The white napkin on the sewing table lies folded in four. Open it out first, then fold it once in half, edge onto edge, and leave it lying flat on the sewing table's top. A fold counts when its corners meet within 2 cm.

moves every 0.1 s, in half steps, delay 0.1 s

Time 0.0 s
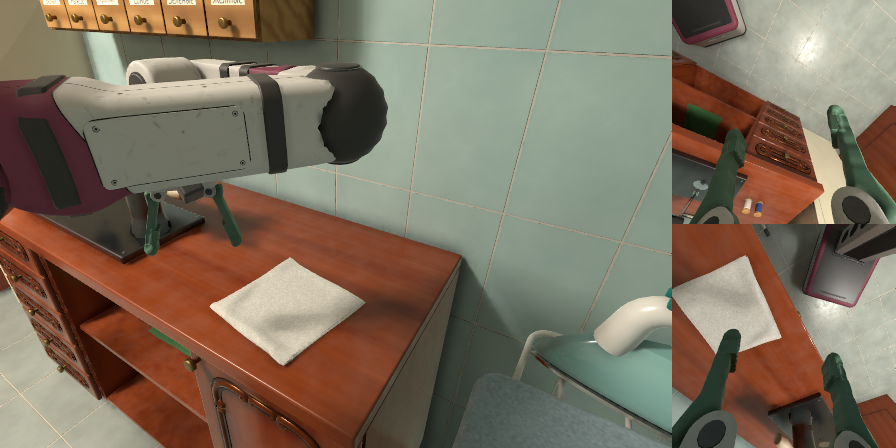C530 R448576364500600500403500477100e500520335 L261575389500600500403500477100e274540334

hold
R500494500 L500494500
R500480500e500480500 L500480500e500482500
R500468500e500468500 L500468500e500466500
R501464498e500468500 L501464498e501462498
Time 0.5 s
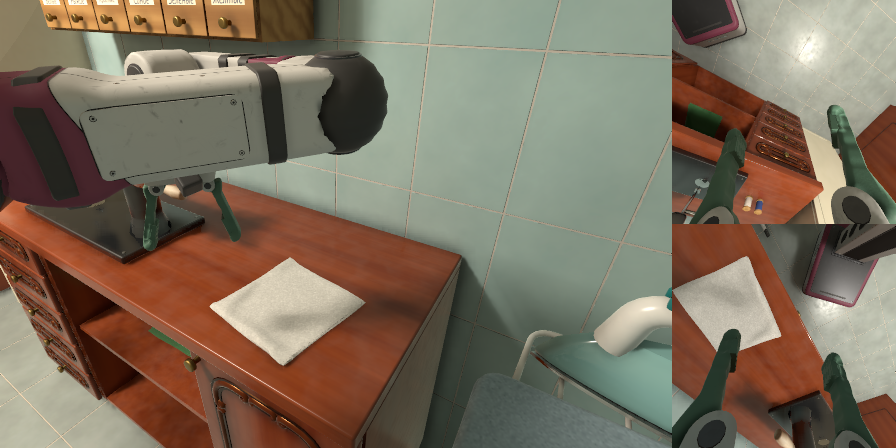C530 R448570364500600500403500477100e500516335 L260570389500600500403500477100e274536334

R501472498e500474500 L501474498e501472498
L500488500
hold
hold
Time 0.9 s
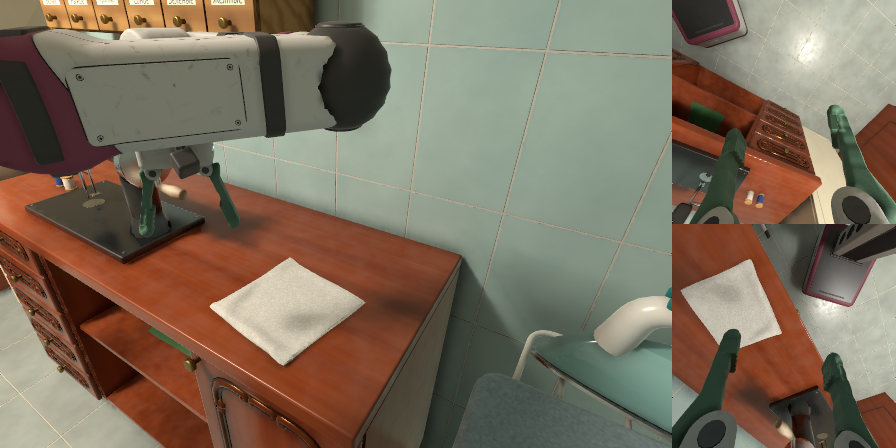C530 R448568364500600500403500477100e500512334 L261568389500600500403500477100e274532334

hold
hold
R513514506500534500500
R527530513500570500500
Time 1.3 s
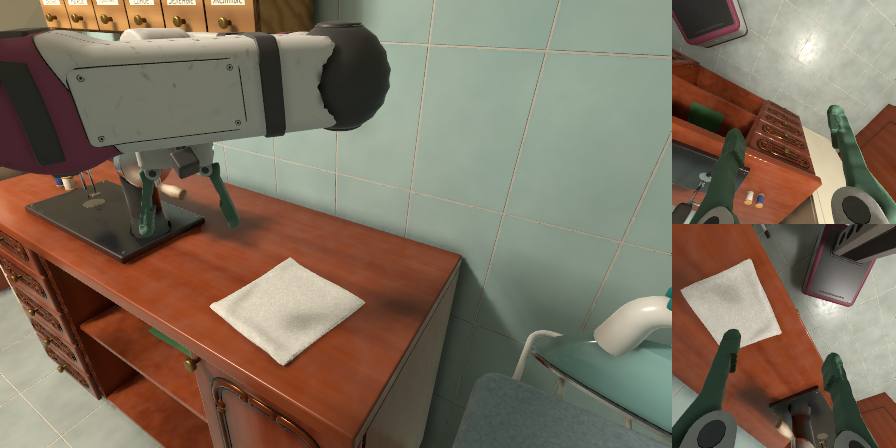C530 R449569364500600500401500487100e500512334 L260568389500600500403500477100e274532334

R534536518500582500500
R534534518500582500500
R532534516500582500500
R532534516501582498500
